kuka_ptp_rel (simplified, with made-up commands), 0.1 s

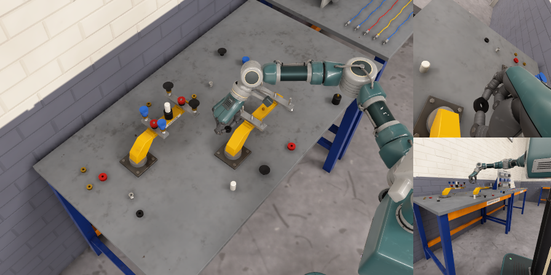R joints 97 53 -100 77 122 -60 -49, 618 -219 1005, 1 -1 -100, 43 90 0, 9, tips 17 30 106, 18 63 108, 6 44 63, -10 41 57, -22 41 52. Torso joints 694. Base. Camera 283 562 2155, 27 -51 -82, -89 -45 -2

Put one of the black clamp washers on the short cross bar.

PTP_REL {A1 -0.41, A2 -0.67, A3 1.56, A4 -3.80, A5 1.52, A6 -6.78, A7 -8.09}
GRIP(0.0)
